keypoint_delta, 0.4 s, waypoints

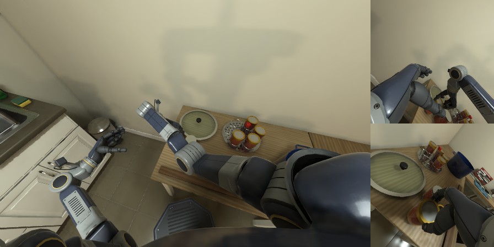R -67 620 403, 0 100 0, 100 0 -8, 63, tips 16 8 124, 24 86 125, 6 85 125, -10 43 56, -22 42 51. L -285 488 288, 92 7 40, 40 0 -92, 96, tips 15 12 123, 21 -106 124, 4 -106 125, -12 -107 121, -27 -103 103. Base. Camera 743, 0 79 61, 100 0 0

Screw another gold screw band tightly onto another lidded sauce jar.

R502468500517500473482500528t502536493i498481498m500484497r500499500l500500500 L500500500501500499501499499t500500500i500501500m500501500r500500500l500498499 B500500501
